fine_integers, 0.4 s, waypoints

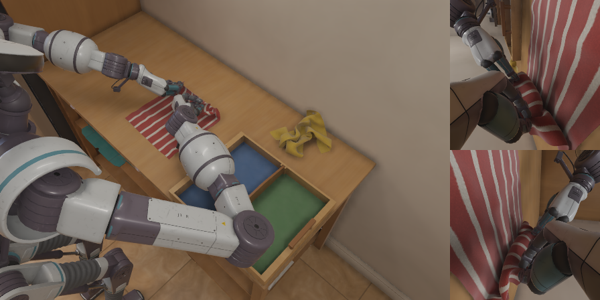R 688 3 75, 84 0 -55, 0 100 0, 0, tips 22 51 151, 30 70 153, 6 68 153. L 695 153 77, 84 0 -55, 0 100 0, 0, tips 23 -52 151, 30 -72 154, 6 -69 153. Base. Camera 80 -760 1114, 41 42 -81, 71 -71 -1
68786,251,7507,-37,21533,28,0,2218,5057,15082,2965,6978,15347,633,6759,15259,69505,15298,7677,11,21532,31,0,2259,-5197,15088,2974,-7188,15400,577,-6915,15273,0,0,0

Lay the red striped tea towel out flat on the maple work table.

67779,278,7123,-1,21249,2,0,2500,7346,14079,2907,5276,14635,594,6247,15044,68510,15340,7242,1,21337,14,32,2383,-6652,14541,2953,-5840,14855,606,-6485,15074,-4,3,-2
